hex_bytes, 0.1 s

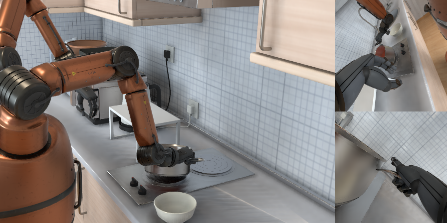R 84 677 1395, 32 86 40, 71 -50 50, 0, tips 52 81 67, 18 36 56, 4 36 52, -10 36 47. L -295 549 1570, 0 100 0, -86 0 51, 24, tips 13 -21 104, 20 -58 105, 5 -57 105, -8 -34 55. Camera 776, 0 32 95, 100 -1 0

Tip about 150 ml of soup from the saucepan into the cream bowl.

8158187DC7EB836820FFF7E880C7FD800800800800800800800800800800800800800800800B35800800800800800800800800800800800800
